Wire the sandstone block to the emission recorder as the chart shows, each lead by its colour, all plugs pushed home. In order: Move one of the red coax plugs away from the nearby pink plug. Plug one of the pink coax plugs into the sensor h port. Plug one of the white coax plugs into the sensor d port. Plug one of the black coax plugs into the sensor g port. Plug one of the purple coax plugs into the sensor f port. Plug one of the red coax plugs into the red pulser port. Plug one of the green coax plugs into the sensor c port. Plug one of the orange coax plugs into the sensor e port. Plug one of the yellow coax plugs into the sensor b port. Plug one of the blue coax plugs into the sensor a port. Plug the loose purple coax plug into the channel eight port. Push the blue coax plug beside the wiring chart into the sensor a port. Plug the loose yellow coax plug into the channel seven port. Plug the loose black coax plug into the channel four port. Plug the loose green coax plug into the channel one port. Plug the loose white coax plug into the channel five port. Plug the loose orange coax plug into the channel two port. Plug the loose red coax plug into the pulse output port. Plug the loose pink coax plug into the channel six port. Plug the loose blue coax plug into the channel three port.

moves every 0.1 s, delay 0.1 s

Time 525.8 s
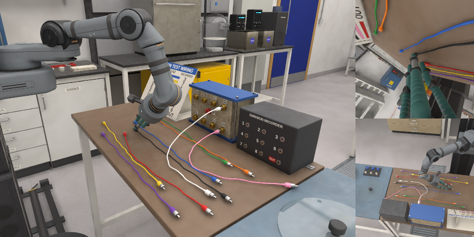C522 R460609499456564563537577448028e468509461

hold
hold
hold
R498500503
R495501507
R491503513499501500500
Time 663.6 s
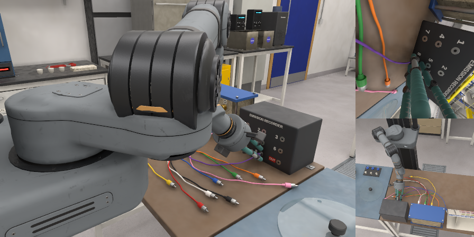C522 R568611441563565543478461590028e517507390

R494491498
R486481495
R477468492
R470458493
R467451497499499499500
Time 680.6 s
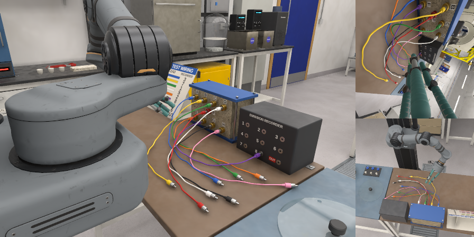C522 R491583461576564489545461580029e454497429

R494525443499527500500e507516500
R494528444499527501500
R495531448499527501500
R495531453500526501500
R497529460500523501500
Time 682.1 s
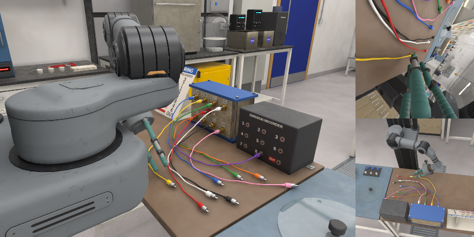C522 R489608418549564441587461530029e465512430

R511504485
R512507484500499501500
R510511486500499501500
R505513493500499500500
R501513499
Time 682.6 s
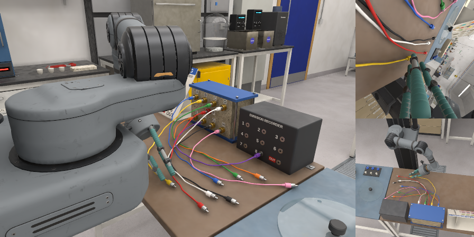C522 R495612411550564442587462532029e468514427

R499511502
R499507501500500500472
R500504500
R500504500
hold
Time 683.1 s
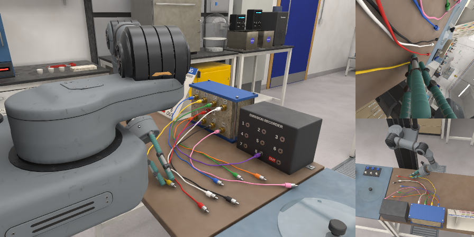C522 R494616412550564442586462532018e467517428

R501502500
hold
hold
hold
hold
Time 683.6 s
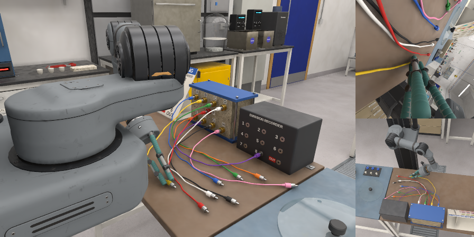C522 R494616412550564442587462532017e467517428

R506500494
R512496487501499500500
R521486479500494500500e509481480
R525475477500487500500
R522461486500481500500
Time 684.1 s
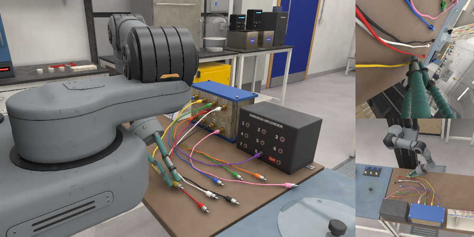C522 R502611405555565448583462540016e470509420

R517452500499477500500
R518453516499475499500
R522460528499474498500
R526470536499474498500
R528479541499474498500
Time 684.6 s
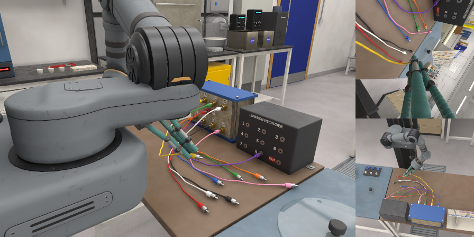C522 R515588416573566481554462575016e470487408

R531489545500474498500
R534497546501473499500
R538505542501473499500
R540511538501473499500
R540519535501473500500
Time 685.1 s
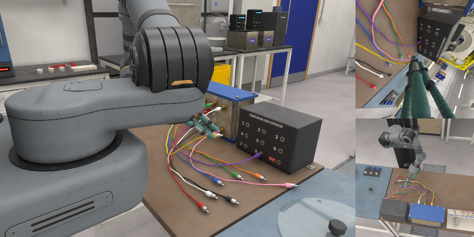C522 R534590438575565517513462592016e482486405

R538526532501473500500
R537530528501475500500
R535532525501477500500
R529532520501484500500
R521529515501491500500
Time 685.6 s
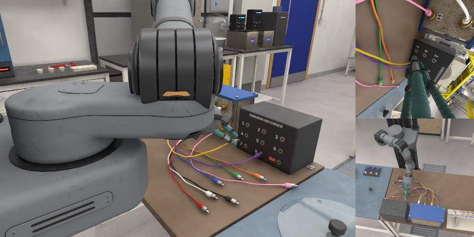C522 R551604450564565541480462590016e503500402

R512521510
R506513506
R503506503
hold
hold
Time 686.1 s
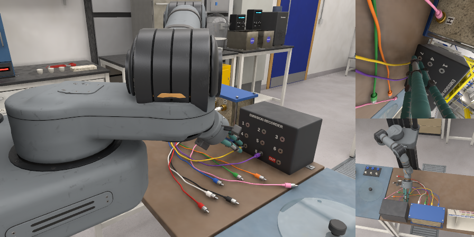C522 R554611452563564544477461589016e506507403

hold
hold
hold
hold
R501500502500500501500
R503500504
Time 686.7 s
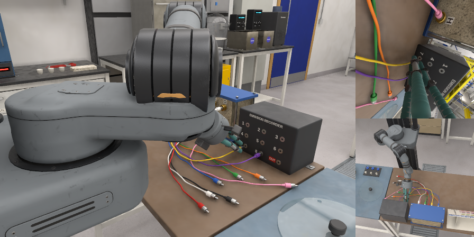C522 R554611453563564544477461589016e507507403

R505500505
R506500505
R507500506
R508500506500500500500
R510500507
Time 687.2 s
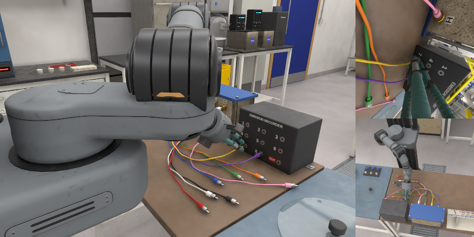C522 R556611455562565543478462590016e509507404

R512500508
R511500508
R508500506
R503500503
R499500500
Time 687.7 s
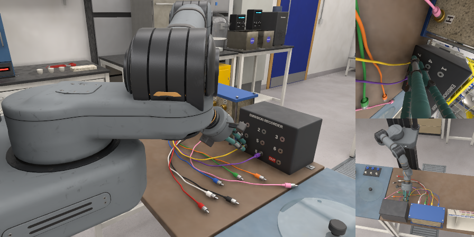C522 R558611456562566543478462590016e510507404

R498500499
R498500499
hold
hold
hold
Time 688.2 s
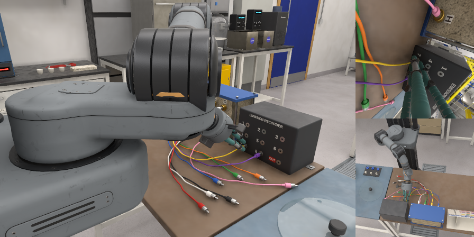C522 R558611456563565544478461589016e509508403

R498500499500500500514
R498500499499500500512
hold
hold
hold
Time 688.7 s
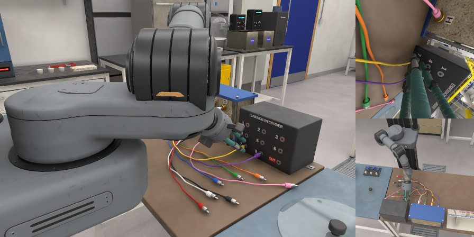C522 R557611455563565543478462590029e509507404

R498498499
R495494496
R490489491500502500500
R485485483500505500500e485484493
R481484477500511500500
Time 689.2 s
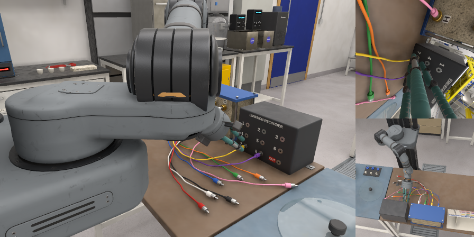C522 R552606450564565540482462591029e505503402

R480487471500518500500
R480492469500523500500
R482497467499526499500
R483499466499527499500
R483500464499527500500
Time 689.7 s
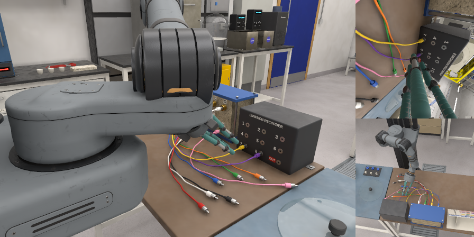C522 R543603435575565513517461590029e490498408

R482501464499526500500
R482503464499526500500
R482503464499527500500
R482503464499527500500
R481504464499527500500
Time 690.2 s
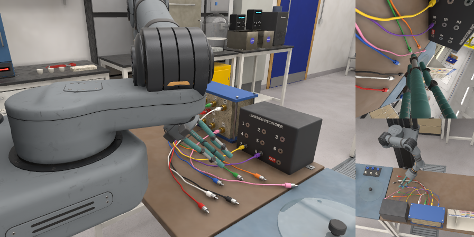C522 R534603415573564477557461573029e484500414

R482505465500526501500
R486508469500524501500
R492511474499520501500
R497512482499514501500
R501509490500507500500
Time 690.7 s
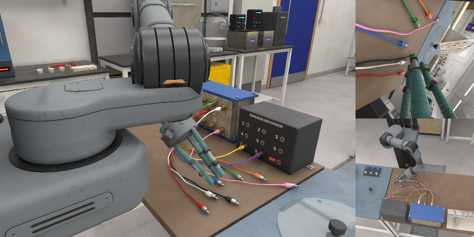C522 R528608400559565451580462546029e487504418

R502505496
hold
R500501500
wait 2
R501500499
R503500497
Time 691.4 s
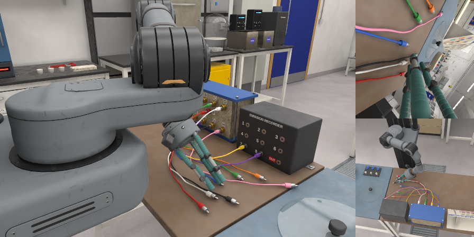C522 R528609399558565450581462545029e488505418

R507501494
R511502490500499500500
R514504488
R514506488
R510509492
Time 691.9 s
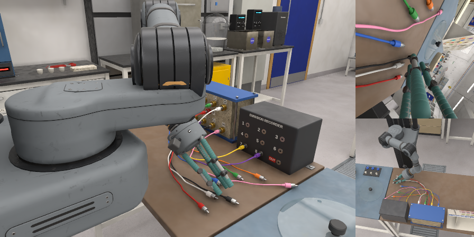C522 R534611394558565451581462545029e493506416

R504512497
R500510499
R499507500500500500472
R500504500
R500503500
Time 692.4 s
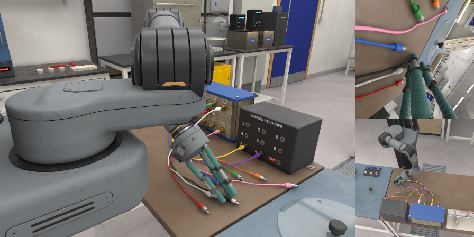C522 R535615393558564451581462545023e493510417

hold
hold
hold
hold
hold
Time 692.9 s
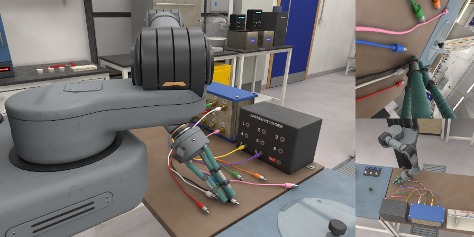C522 R535616393559564451580462545016e493511417

hold
hold
hold
R501495501
R501487503500499500500
R503476508499494500500
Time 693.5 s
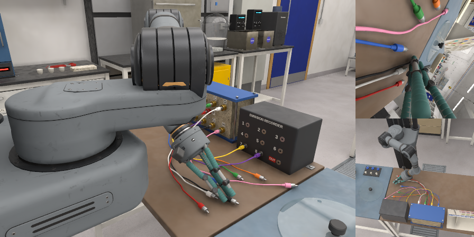C522 R536614394558565451580462545016e493508416

R504469514499488500500
R506467521500481500500e489470483
R509470527500476499500
R511476533500473499500
R512483539499473499500
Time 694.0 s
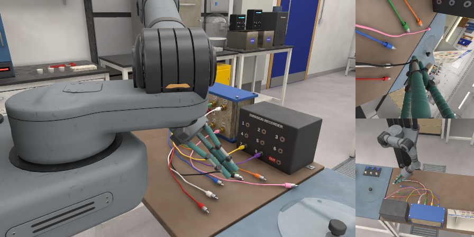C522 R539599404570565472563462568016e489493408

R511488542500473499500
R511492543500472499500
R511494542501472499500
R512496541501472500500
R512497542501472500500
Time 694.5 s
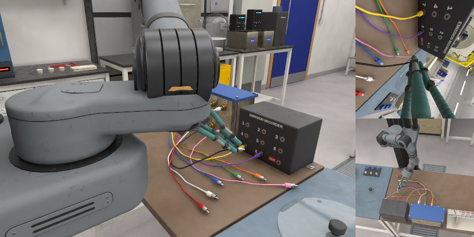C522 R545593426576565509521462590016e492489402

R512499543500472500500
R512503542501474500500
R513508539501478500500
R512514531501486500500
R510517522
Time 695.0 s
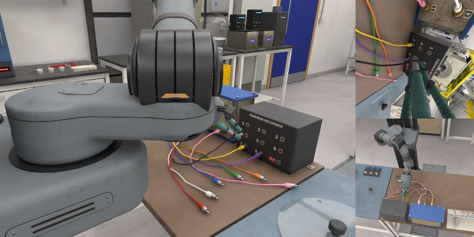C522 R551595448565565541480463591016e504493399

R507515513501498500500
R504511505
R502506500
hold
hold
